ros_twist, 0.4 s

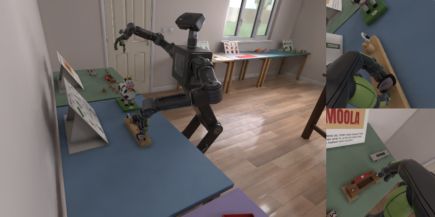R 448 -515 331, 6 -7 -100, 64 -76 9, 76, tips 15 1 124, 24 92 125, 6 92 125, -10 41 66, -22 39 60. L 428 343 62, 0 -1 -100, -20 98 -1, 28, tips 15 -25 124, 24 -69 125, 6 -69 126, -10 -40 66, -21 -39 59. Base. Camera 617 1206 650, -29 -84 -46, -95 30 6

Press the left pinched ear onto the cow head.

right_twist: {linear: {x: 0.000, y: 0.000, z: 0.000}, angular: {x: 0.00, y: 0.00, z: 0.00}}
right_gripper: {position: 0.076}
right_thumb: {thumb_x: 0.000, thumb_y: 0.000, thumb_z: 0.000}
right_index: {index_x: 0.000, index_y: 0.000, index_z: 0.000}
right_middle: {middle_x: 0.000, middle_y: 0.000, middle_z: 0.000}
right_ring: {ring_x: 0.000, ring_y: 0.000, ring_z: 0.000}
right_little: {little_x: 0.000, little_y: 0.000, little_z: 0.000}
left_twist: {linear: {x: 0.000, y: 0.000, z: -0.010}, angular: {x: 0.00, y: 0.00, z: 0.00}}
left_gripper: {position: 0.028}
left_thumb: {thumb_x: 0.000, thumb_y: 0.000, thumb_z: 0.000}
left_index: {index_x: 0.000, index_y: 0.000, index_z: 0.000}
left_middle: {middle_x: 0.000, middle_y: 0.000, middle_z: 0.000}
left_ring: {ring_x: 0.000, ring_y: 0.000, ring_z: 0.000}
left_little: {little_x: 0.000, little_y: 0.000, little_z: 0.000}
cmd_vel: {linear: {x: 0.000, y: 0.000}, angular: {z: 0.000}}
